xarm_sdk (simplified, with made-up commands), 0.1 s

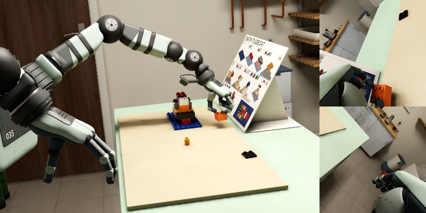R 464 -371 213, 0 0 -100, 98 21 0, 81, tips 13 -10 103, 18 89 104, 3 89 105, -11 90 102. L 605 449 59, 0 0 -100, -96 27 0, 16, tips 14 -19 91, 15 -58 92, 5 -37 53, -8 -34 48. Base. Camera 748 -957 490, -23 94 -27, 97 22 -8
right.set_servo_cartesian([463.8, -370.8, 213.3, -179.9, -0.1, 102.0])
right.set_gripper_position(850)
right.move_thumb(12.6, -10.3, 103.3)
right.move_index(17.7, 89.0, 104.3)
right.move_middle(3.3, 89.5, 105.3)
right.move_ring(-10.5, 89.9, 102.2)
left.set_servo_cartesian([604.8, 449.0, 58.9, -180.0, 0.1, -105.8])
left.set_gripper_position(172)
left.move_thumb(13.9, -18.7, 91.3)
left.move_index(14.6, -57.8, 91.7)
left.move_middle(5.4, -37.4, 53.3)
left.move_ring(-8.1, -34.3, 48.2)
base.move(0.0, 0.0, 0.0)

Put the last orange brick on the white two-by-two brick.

right.set_servo_cartesian([463.4, -370.7, 213.4, -179.9, -0.2, 102.0])
left.set_servo_cartesian([602.0, 449.9, 67.1, -180.0, 0.1, -105.8])
left.set_gripper_position(15)
left.move_thumb(14.8, -29.5, 87.3)
left.move_index(16.2, -47.0, 87.3)
left.move_middle(5.4, -37.8, 52.7)
left.move_ring(-8.1, -34.2, 48.1)
